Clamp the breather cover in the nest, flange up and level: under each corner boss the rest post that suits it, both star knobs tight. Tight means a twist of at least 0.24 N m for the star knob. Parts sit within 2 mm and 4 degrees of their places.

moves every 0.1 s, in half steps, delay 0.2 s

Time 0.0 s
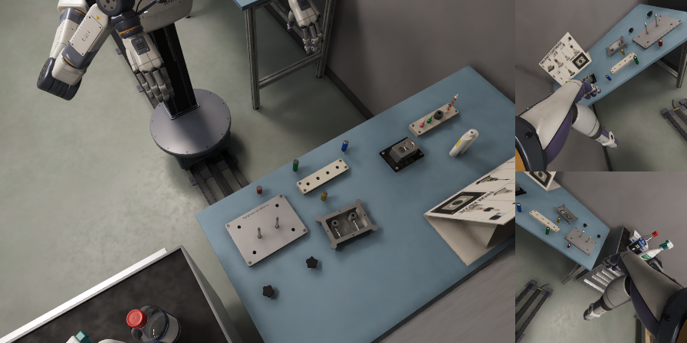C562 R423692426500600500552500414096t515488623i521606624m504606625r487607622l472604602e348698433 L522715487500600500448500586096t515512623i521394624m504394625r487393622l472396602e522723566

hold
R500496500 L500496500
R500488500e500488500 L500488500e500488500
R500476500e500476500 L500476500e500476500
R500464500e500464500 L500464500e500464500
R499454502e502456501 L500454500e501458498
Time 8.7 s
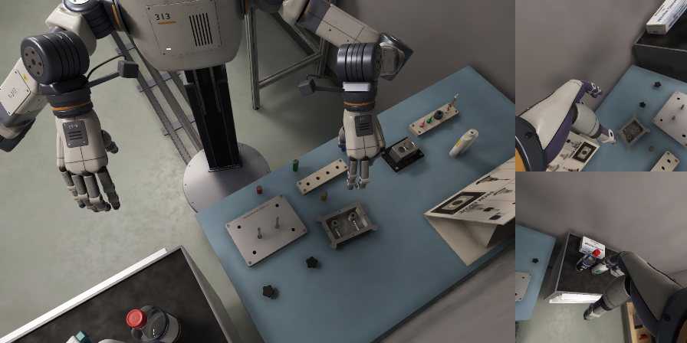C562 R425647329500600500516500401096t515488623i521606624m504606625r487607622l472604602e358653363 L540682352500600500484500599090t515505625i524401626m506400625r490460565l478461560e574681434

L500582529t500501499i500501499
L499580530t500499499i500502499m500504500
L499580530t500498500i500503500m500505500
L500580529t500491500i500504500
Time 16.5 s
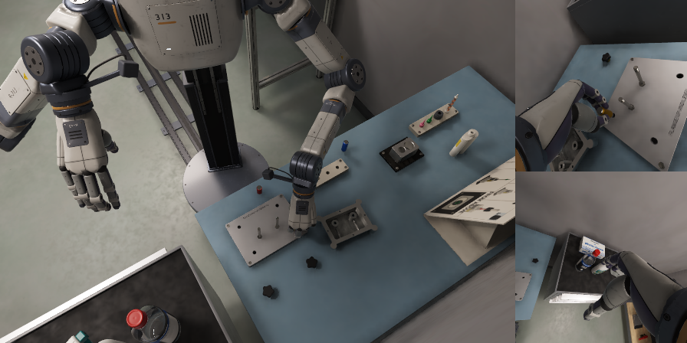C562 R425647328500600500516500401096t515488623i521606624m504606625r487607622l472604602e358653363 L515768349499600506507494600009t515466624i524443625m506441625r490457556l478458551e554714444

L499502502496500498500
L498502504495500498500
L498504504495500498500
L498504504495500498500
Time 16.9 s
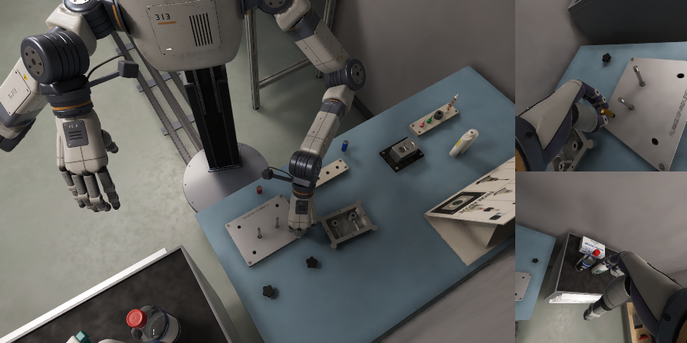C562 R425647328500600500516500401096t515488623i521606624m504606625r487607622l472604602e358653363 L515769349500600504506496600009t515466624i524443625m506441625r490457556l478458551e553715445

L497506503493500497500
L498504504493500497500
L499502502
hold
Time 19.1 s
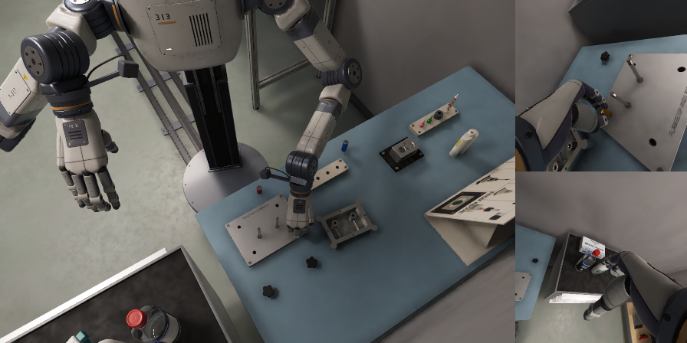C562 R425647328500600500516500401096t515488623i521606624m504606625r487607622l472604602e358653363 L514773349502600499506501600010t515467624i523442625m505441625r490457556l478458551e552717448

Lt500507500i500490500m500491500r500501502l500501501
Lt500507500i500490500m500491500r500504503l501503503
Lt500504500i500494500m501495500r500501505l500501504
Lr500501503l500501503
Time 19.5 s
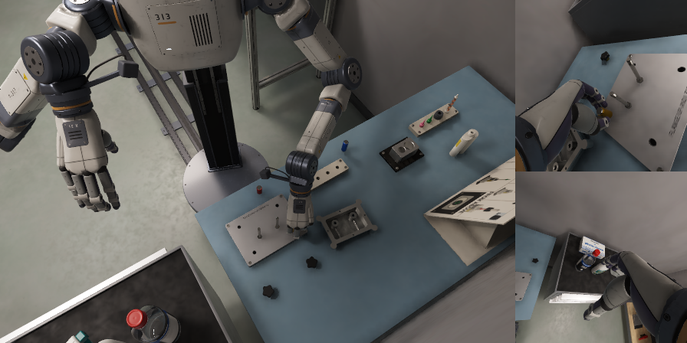C562 R425647328500600500516500401096t515488623i521606624m504606625r487607622l472604602e358653363 L514773349502600499506501600025t514473624i523434625m506433625r490458557l478459552e552717448

Lt501504500i500496500m501496500r500499505l500499504
Lm500496500r500501505l501501505
Lr500501505
Lr500500502
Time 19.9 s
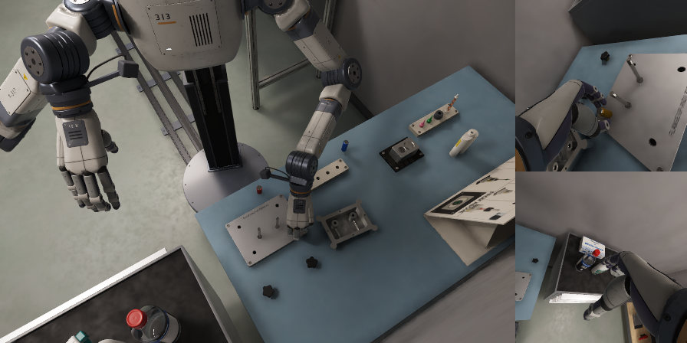C562 R425647328500600500516500401096t515488623i521606624m504606625r487607622l472604602e358653363 L514773349502600499506501600034t515477624i523429625m507429625r490459563l479460557e552717448

Lr500500501l500500501
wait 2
L500482500
L500462500502498501500
L501442498501496503500
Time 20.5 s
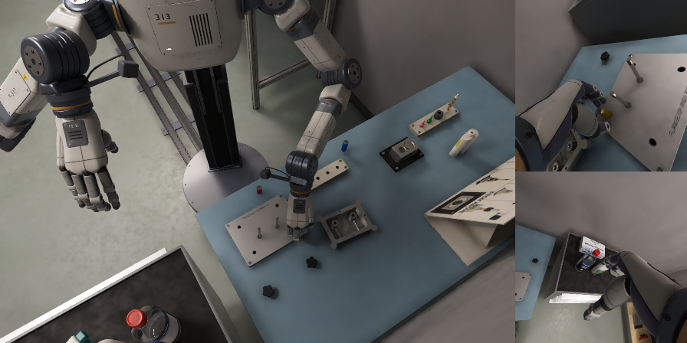C562 R425647328500600500516500401096t515488623i521606624m504606625r487607622l472604602e358653363 L514773349502600499506501600036t515479624i523428625m506428625r490460566l479461560e552716448

L500432500
L500424509501496503500
L502428521502494501500e525478503
L502452543502494501500
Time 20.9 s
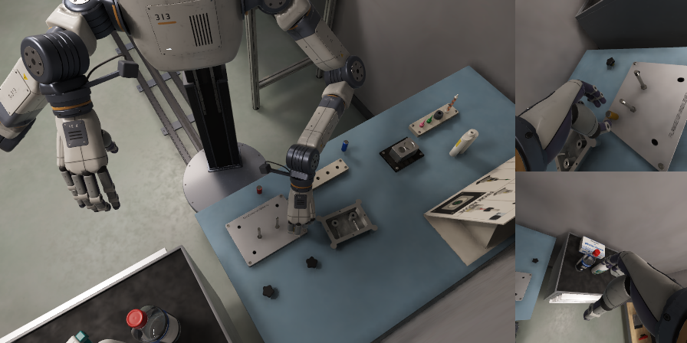C562 R425647328500600500516500401096t515488623i521606624m504606625r487607622l472604602e358653363 L514760350501600499504501600036t515479624i523428625m506428625r490460566l479461560e555713447

L504478563500492500500
L506494578500492500500
L506500579502492501500
L506504579502492501500
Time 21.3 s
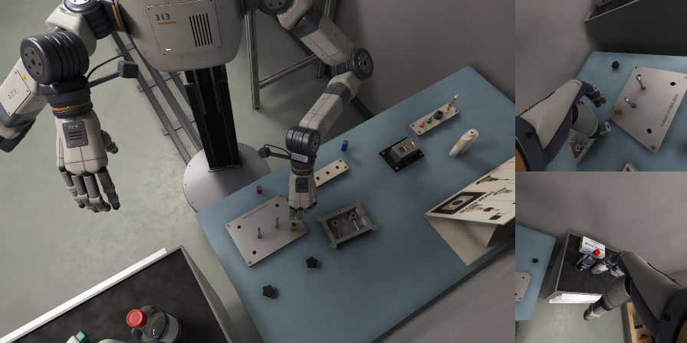C562 R425647328500600500516500401096t515488623i521606624m504606625r487607622l472604602e358653363 L515752360500600500499500600036t515479624i523428625m506428625r490460566l479461560e561710456

L506506578500492500500m500499500
L506506578500492500500
L506504579502492501500
L504504579502492501500
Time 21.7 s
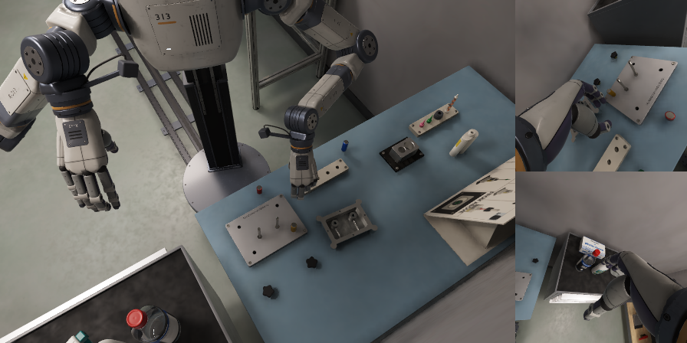C562 R425647328500600500516500401096t515488623i521606624m504606625r487607622l472604602e358653363 L516752376500600499493501600036t515479624i523428625m506427625r490460566l479461560e565704470

L504506579501492498500e518456557
L504510579501492498500
L504518574500494500500
L504538554500496500500
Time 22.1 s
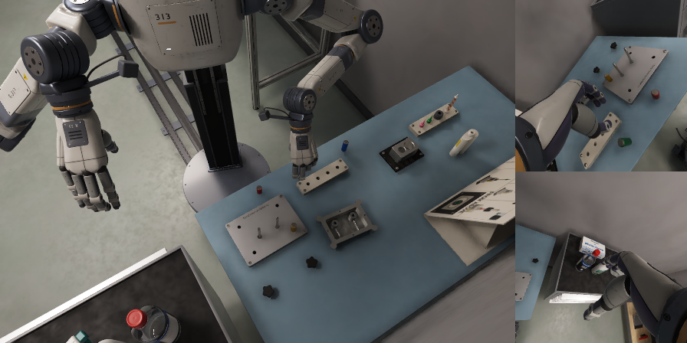C562 R425647329500600500516500401096t515488623i521606624m504606625r487607622l472604602e358653363 L517753393500600500487500599037t515479624i523428625m506427625r490460566l479461560e568695483

L504558535500496500500
L501564516
L500556504
L500544500
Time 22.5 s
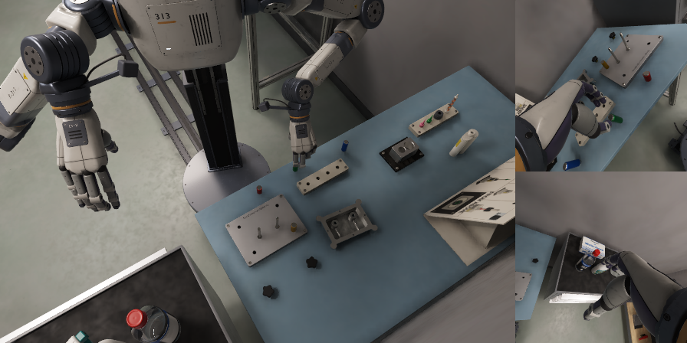C562 R425647329500600500516500401096t515488623i521606624m504606625r487607622l472604602e358653363 L518762404500600500484500599037t515479624i523428625m506427625r490460566l479461560e566695491

L500530500
L500514500
hold
hold
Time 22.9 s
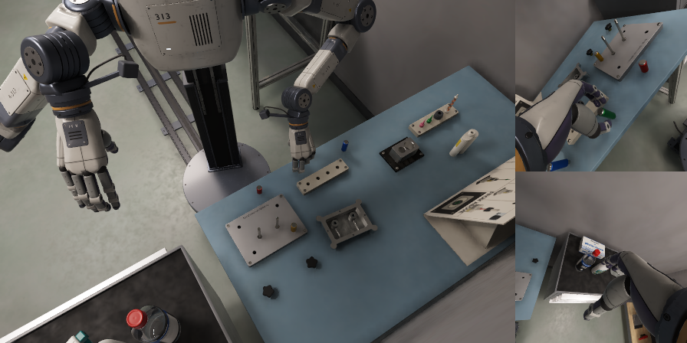C562 R425647328500600500516500401096t515488623i521606624m504606625r487607622l472604602e358653363 L518770404500600500484500599037t515479624i523428625m506427625r490460566l479461560e563698492

hold
Lt500499500m500501500
L502500501t500492499i500504500m500504499r500500499l500500499
Lt500498500i500501500m500501500r499500500l500501500
Lt500492499i500504500m500504499r500500499l500500499
Lt500500501m500503500r500500501l500500501
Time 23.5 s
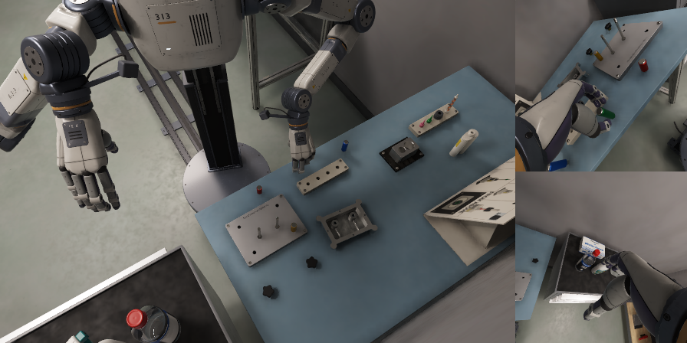C562 R425647328500600500516500401096t515488623i521606624m504606625r487607622l472604602e358653363 L518770404500600500484500599030t515474624i523430625m506429625r490460565l479461559e563698492

Lt500495499i500503499m500503499r501500500l500500499
Lt500502501i500501500m500501501r500500501l500500501
hold
Lt500499501i500503501m500504501
Lt500498500i500501500m500501500
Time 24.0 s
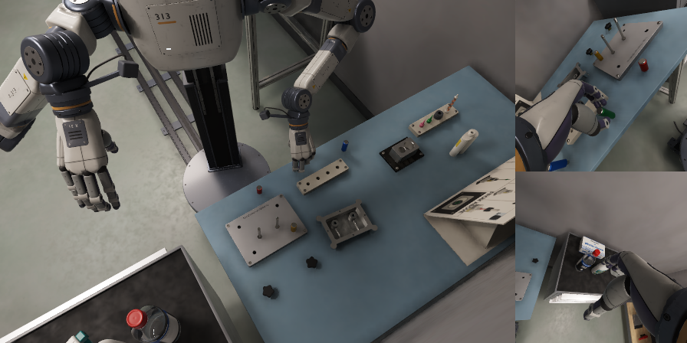C562 R425647328500600500516500401096t515488623i521606624m504606625r487607622l472604602e358653363 L518770404500600500484500599026t515473624i523432625m506432625r490460566l479461560e563698492

Lt500490498i500504499m500505498r500500498l500500498
Lt500496499m500503499r500500499l500500499
Lt500492498i500505499m500505499r500500498l500500498
Lt500499501i500502501m500503501r500500501l500500501
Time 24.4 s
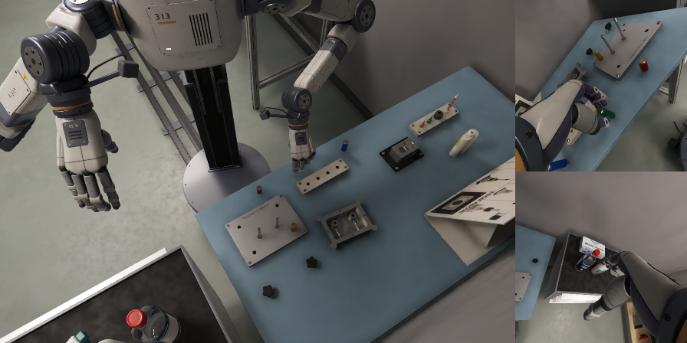C562 R425647328500600500516500401096t515488623i521606624m504606625r487607622l472604602e358653363 L518770404500600500484500599016t515467623i523436625m506436624r490460565l479461559e563698492

Lt500502501i500502501m500503501
Lt500505501i500503501m500498501
Li500505500m500498500
Li500505500
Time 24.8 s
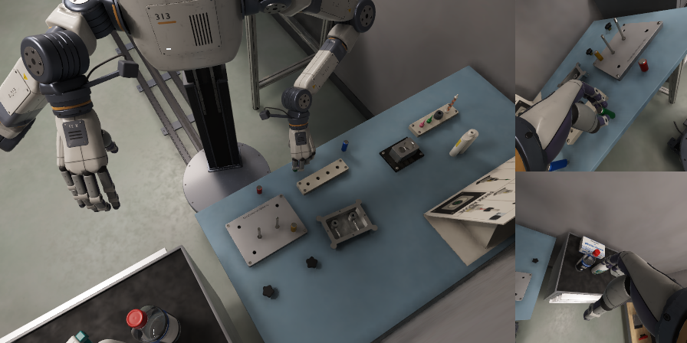C562 R425647328500600500516500401096t515488623i521606624m504606625r487607622l472604602e358653363 L518770404500600500484500599015t515468624i523439626m506438626r490460566l478461560e563698492

Li500506500
Li500506500
Li500506500
L500492500t500492498i499503498m500504498r500500499l501500499
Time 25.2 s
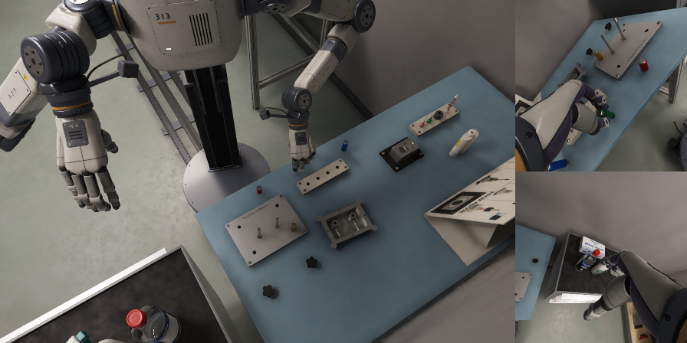C562 R425647328500600500516500401096t515488623i521606624m504606625r487607622l472604602e358653363 L518770404500600500484500599015t515471624i524446626m506436625r490460566l478461560e563698492

L500474500t500495500i500503499m500505500r500500501l501500500
L501454498t500495500r500500501
L501436498t500498501i501500501m500503501
L500426500t500496500m500505500e535460481
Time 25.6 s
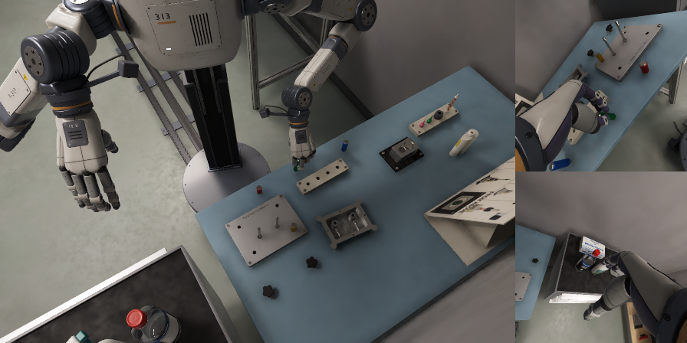C562 R425647328500600500516500401096t515488623i521606624m504606625r487607622l472604602e358653363 L518765404500600500484500599006t515466624i524450625m506440625r490460566l479461560e565695491

L500422500t500496500m500505500
L498430490t500495500m500505500r500500499
L499456488502500501500t500496500m500505500
L499482493t500496500
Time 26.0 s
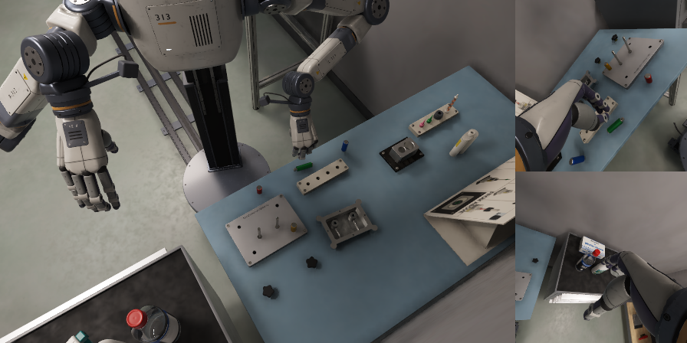C562 R425647328500600500516500401096t515488623i521606624m504606625r487607622l472604602e358653363 L518750403500600500484500599000t515461624i524450626m506446626r490460567l479461560e571688487

Lt500494498i499503499m500503498
Lt501487495i498507497m499506496r500500497l500500498
Lt502480492i497510496m499509495l500500497
Lr500500497
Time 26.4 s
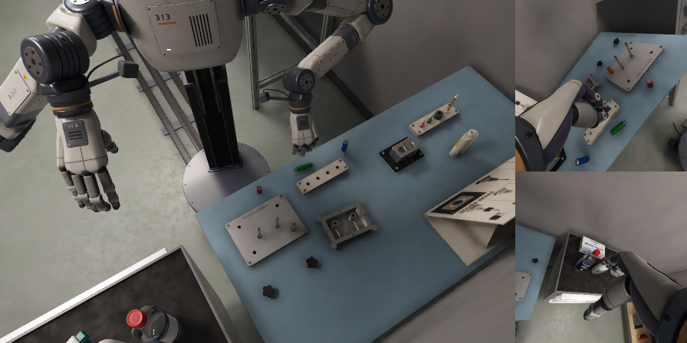C562 R425647328500600500516500401096t515488623i521606624m504606625r487607622l472604602e358653363 L518748402500600500483500599000t515458624i524450625m506449624r490460565l479461559e572688486

L504508502498498504500t502485494i498507497m500506497r500500499
L513518506498496510500t501495497i499501498m500501498r500500501l500500501
L522532510496492518500t500508500i500492500m500491500r500500502l500500502
L529546513495488526500t500512501i501489501m500489501r500500502
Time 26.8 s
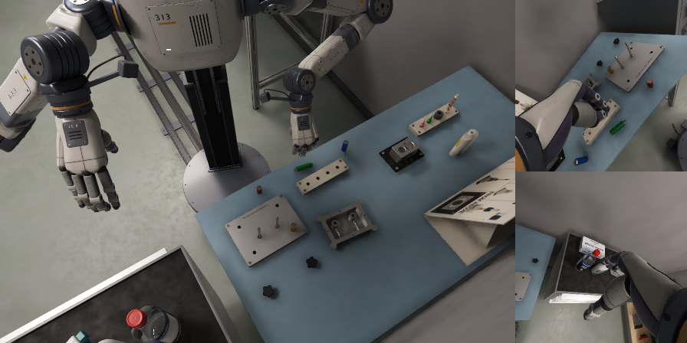C562 R425647328500600500516500401096t515488623i521606624m504606625r487607622l472604602e358653363 L519749403497600499482500598000t515456623i524450625m506450624r490460563l479461557e573685487

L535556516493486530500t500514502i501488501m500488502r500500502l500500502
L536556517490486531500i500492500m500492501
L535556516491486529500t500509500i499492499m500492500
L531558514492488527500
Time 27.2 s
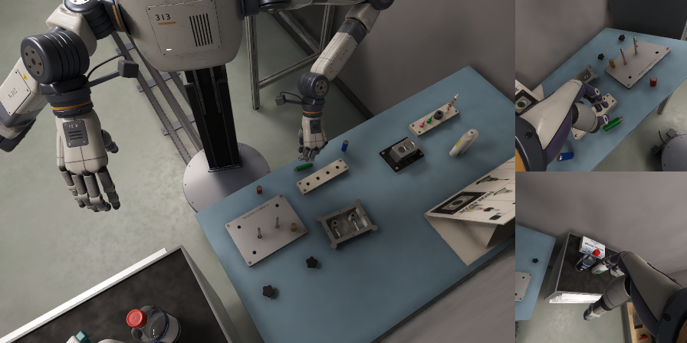C562 R425647328500600500516500401096t515488623i521606624m504606625r487607622l472604602e358653363 L525760405477597493473500596017t515469625i525437626m506437625r490460566l479461559e572679495

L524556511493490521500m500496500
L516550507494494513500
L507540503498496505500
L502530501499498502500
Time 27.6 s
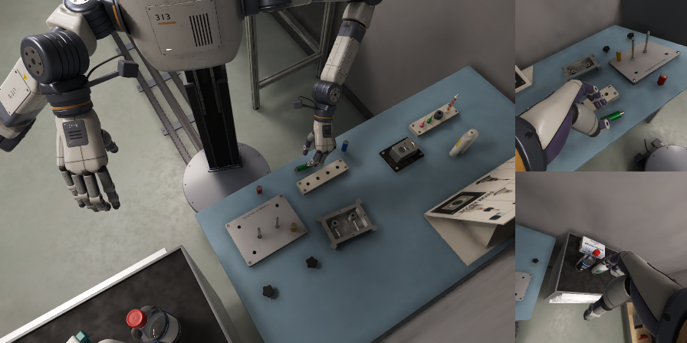C562 R425647329500600500516500401096t515488623i521606624m504606625r487607622l472604602e358653363 L529771408463592487467500594028t515474624i524432625m506432625r490460566l479461560e567683501

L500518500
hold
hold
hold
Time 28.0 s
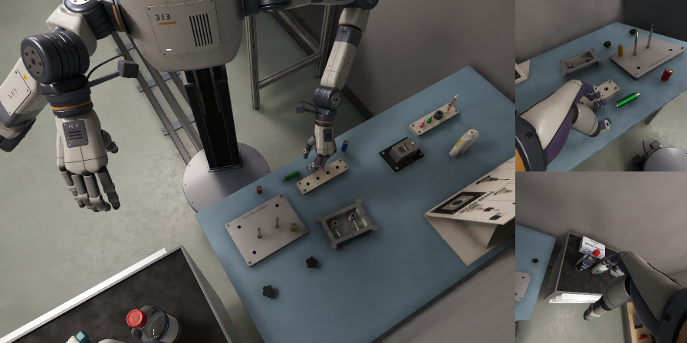C562 R425647328500600500516500401096t515488623i521606624m504606625r487607622l472604602e358653363 L530776408462591486466500594028t515475624i524432625m506431625r490460566l479461560e565686501

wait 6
L497494497497498501500
L494486495496496505500
L487478494495494506500
L483474490492494507500
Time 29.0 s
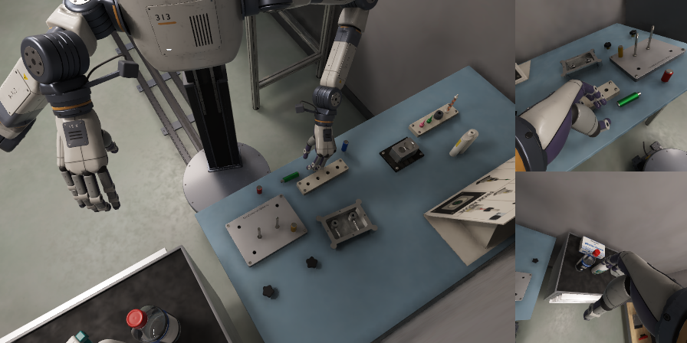C562 R425647328500600500516500401096t515488623i521606624m504606625r487607622l472604602e358653363 L529774407461591484464501593028t515475624i524432625m506431625r490460566l479461560e565687502

L476480485490492507500
L472488480492492507500
L471494478493494506500
L473498477494496504500
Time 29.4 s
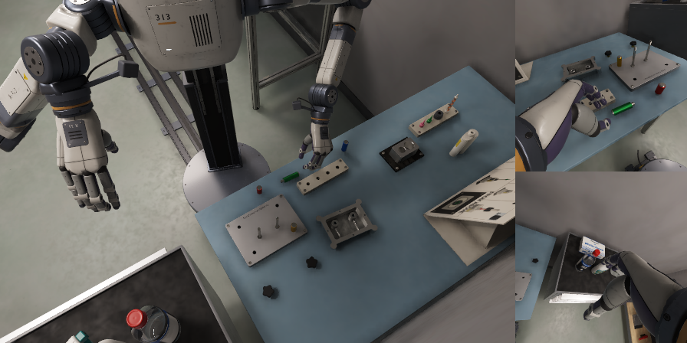C562 R425647329500600500516500401096t515488623i521606624m504606625r487607622l472604602e358653363 L524770404458588477459505591028t515475624i524432625m506431625r490460566l479461560e560690506

L476500480496496505500e482526496
L480500482496496505500
L484500486
L489500491497498501500
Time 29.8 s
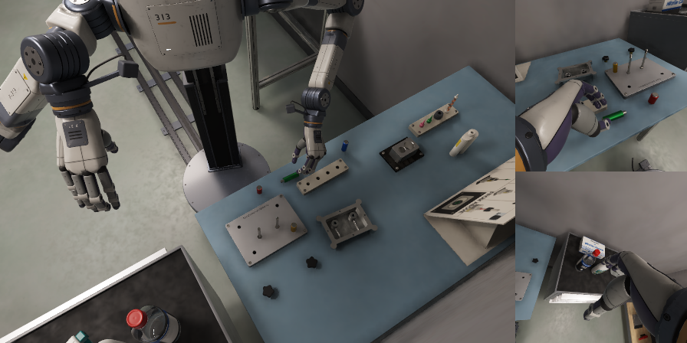C562 R425647328500600500516500401096t515488623i521606624m504606625r487607622l472604602e358653363 L519769399456585472456507590028t515475624i524432625m506431625r490460566l479461560e555696506

hold
hold
hold
Lt500502501i500497501
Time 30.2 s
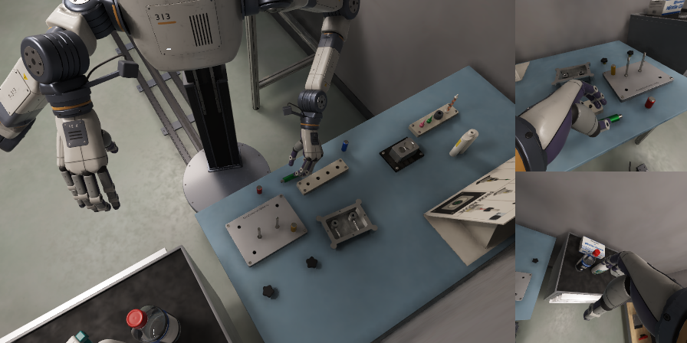C562 R425647328500600500516500401096t515488623i521606624m504606625r487607622l472604602e358653363 L517769398456585471456507589028t515475624i524432625m506431625r490460566l479461560e554698506

Lt500509502i499488503m499507496
Lt499522502i496476502m499521478
Lt500531499i493469498m499523461
Lt500528497i493475496m499515461
Lm500506475
Lt500508498m501502490
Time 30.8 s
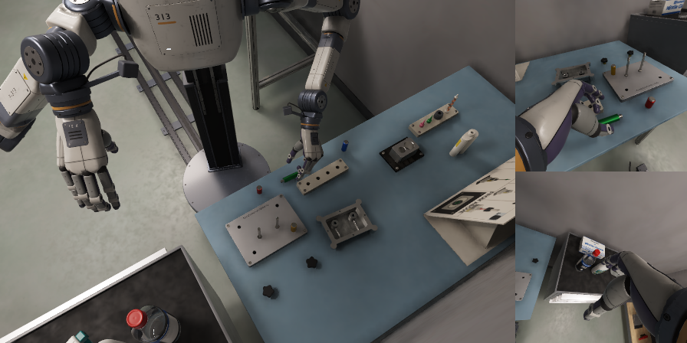C562 R425647328500600500516500401096t515488623i521606624m504606625r487607622l472604602e358653363 L517769398456585471456507589056t515500626i520404627m504454595r490460566l479461560e554698506

Lm501501494
Lm501500495
L500502500t500491501i499511501
L500504500t500488502i499511502
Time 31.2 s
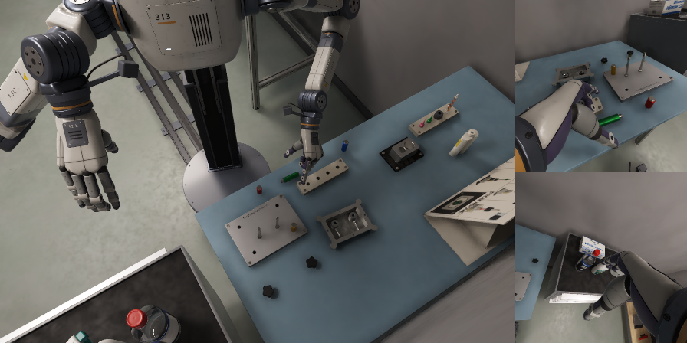C562 R425647328500600500516500401096t515488623i521606624m504606625r487607622l472604602e358653363 L517769398455585471456507589072t515512623i516394624m506457577r490460566l479461560e554698506

L500506500t500485501i499513501
L500510500t500488500i500512500
L500514500t500490500i500511500
L498518499t500489500i500511500
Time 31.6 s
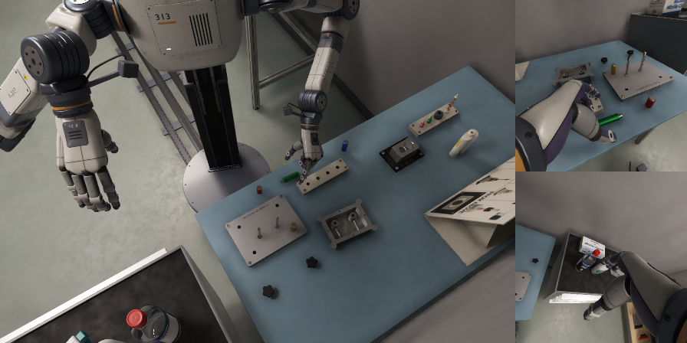C562 R425647328500600500516500401096t515488623i521606624m504606625r487607622l472604602e358653363 L517770398456585471456507589052t515499625i515408626m506457574r490460566l479461560e553699506

L498520499t500488500i500512500
L500522500t500490500i500512500
L500522500t500491500i500512500
L502522501t500491500i500506500
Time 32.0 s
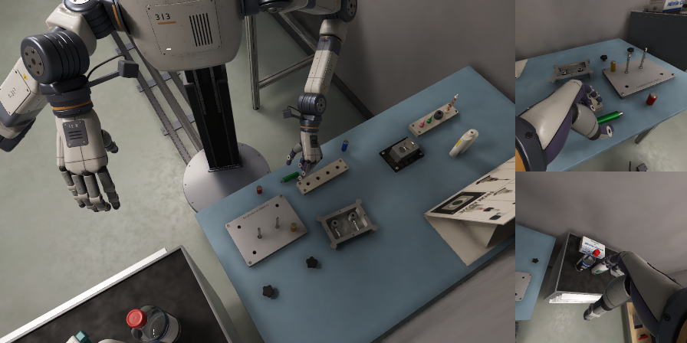C562 R425647328500600500516500401096t515488623i521606624m504606625r487607622l472604602e358653363 L517774398455585471456507589031t515485625i515423626m506457574r490460566l479461560e551701505

L500518500t500501500
L500512500t501495499i501509499m500500499r500500499l500500499
L501506498t500496500i500502500m499500500r500500501l501500500
Lt501492499i501507499m500500499r500500499l500500499
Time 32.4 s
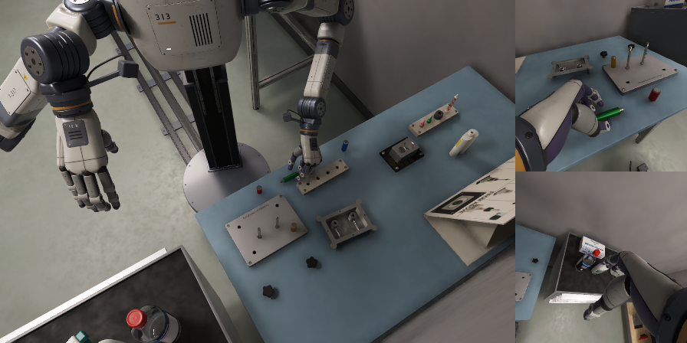C562 R425647328500600500516500401096t515488623i521606624m504606625r487607622l472604602e358653363 L517778398455585471456507589020t515479625i515431626m506457574r490460566l479461560e550703505

L500502500t500498500i500497500m500500501r500500501l500500501
hold
hold
L500502500
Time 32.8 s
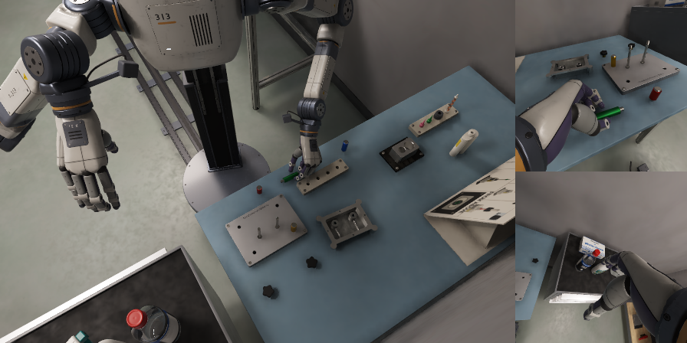C562 R425647328500600500516500401096t515488623i521606624m504606625r487607622l472604602e358653363 L517779398455585471456507589012t515473624i516435625m506457574r490460566l479461559e550704504

L500506500
L500508500
L500508500
L499506502
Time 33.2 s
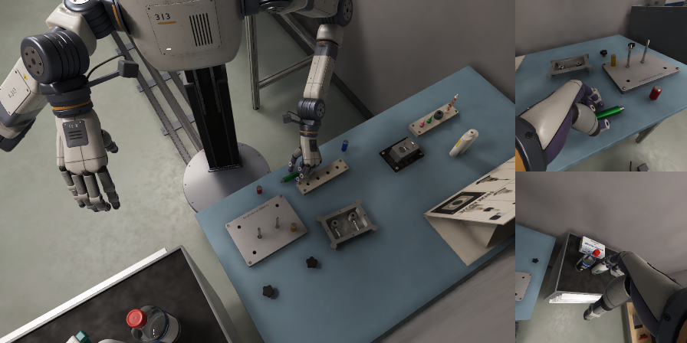C562 R425647328500600500516500401096t515488623i521606624m504606625r487607622l472604602e358653363 L517780398456585471456507589014t515474624i516433625m506457575r490460566l479461560e549704504

L498506504
L498506504
L499506502
hold
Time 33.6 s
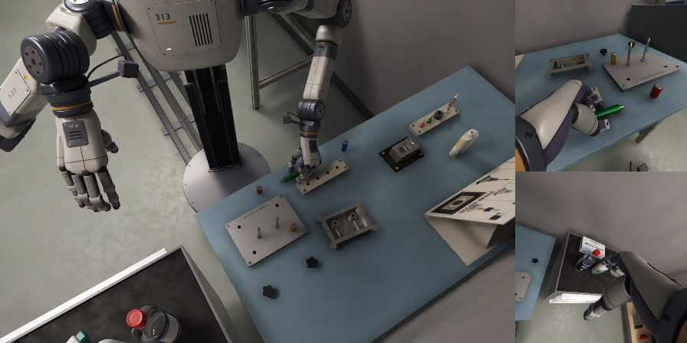C562 R425647328500600500516500401096t515488623i521606624m504606625r487607622l472604602e358653363 L517781398455585471456507589014t515474624i516433625m506457575r490460566l479461560e548705505

Lt500498500i500502500m500500499l500500499
Lt499494499i500506499m500500498r500500498l500500498
Lt500489497i501511497m500500497r500500497l501500497
Lt500486496i502513496m500500497r500500497
L500502500t500492498i501508498m500500497r500500497l501499497
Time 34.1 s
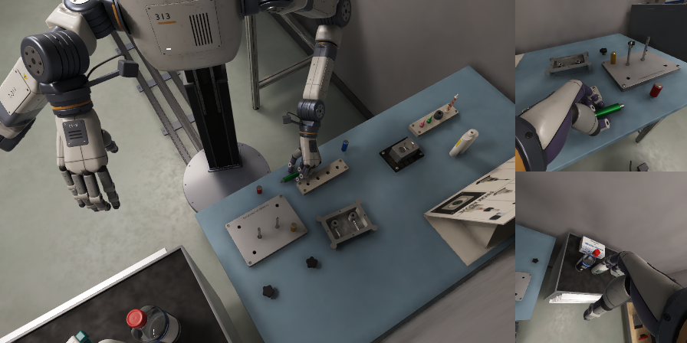C562 R425647329500600500516500401096t515488623i521606624m504606625r487607622l472604602e358653363 L517782398455585471456507589009t516470624i516436625m506457573r490460565l479461559e548705504

Lt499495499i500505499m500500497r500500497
Lt499497500i500503500m500500497r500500497l500500498
Li500503499m500500497r500500497l500500498
Lt500496499i501505498m500500497l500500498
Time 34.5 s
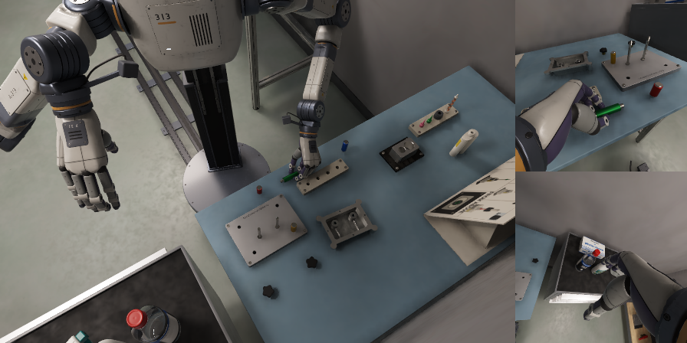C562 R425647328500600500516500401096t515488623i521606624m504606625r487607622l472604602e358653363 L517782398455585471456507589005t516467623i516439624m507457570r490460562l479460556e548705505

Lt500495499i501507498m500500497r500499497l500499498
Lt500493498i501508498m500500497l500499498
Lt500492497i502509497m500500497
Lt500491497i502510497m500499498r500499498l500499498
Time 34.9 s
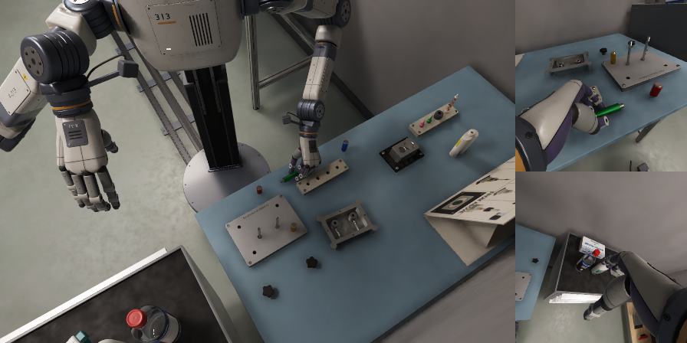C562 R425647328500600500516500401096t515488623i521606624m504606625r487607622l472604602e358653363 L517782398455585471456507589005t516467623i516438624m507456566r490460559l479460553e548705505

Lt500489497i502512496
Li501511497m500499499r499499499
Lr499498499
hold
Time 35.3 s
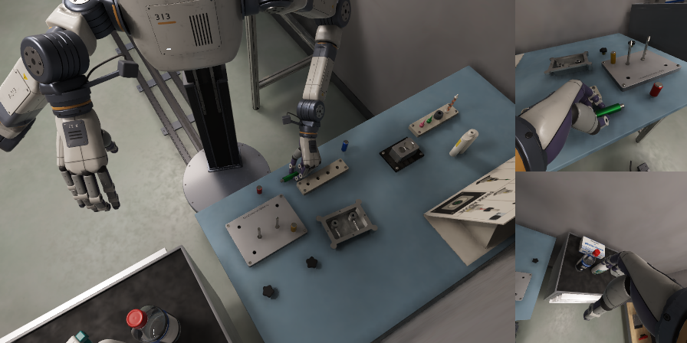C562 R425647328500600500516500401096t515488623i521606624m504606625r487607622l472604602e358653363 L517782399455585471456507589005t516467623i516439624m507456563r490459556l478459551e548705505

L500500500
L500498500
L500494500t500492498i501509497
L500490500t500497499i501505498
L500488500
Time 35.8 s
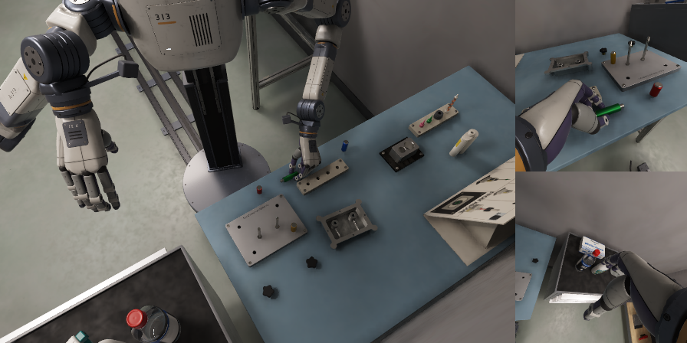C562 R425647328500600500516500401096t515488623i521606624m504606625r487607622l472604602e358653363 L517781399456585471456507589005t516467623i516439625m507455563r490457556l478458551e548705505

L498486499t500496499
L499488497t500494499i500505499
L501492498
hold
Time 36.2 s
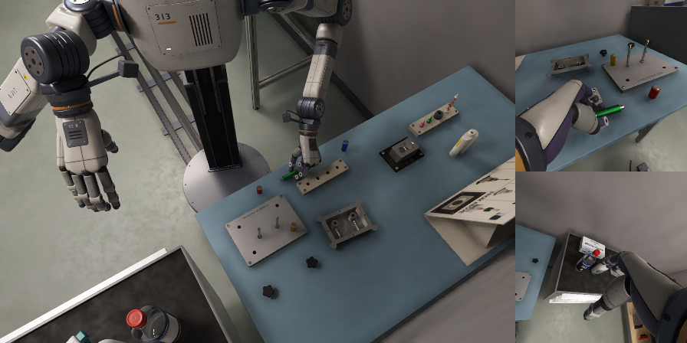C562 R425647328500600500516500401096t515488623i521606624m504606625r487607622l472604602e358653363 L517779399456585471456507589006t515468624i516439624m507455563r490457556l478458551e549704505

L500498500
Lt502494498i501507498m500500501r500500501l500500501
hold
hold
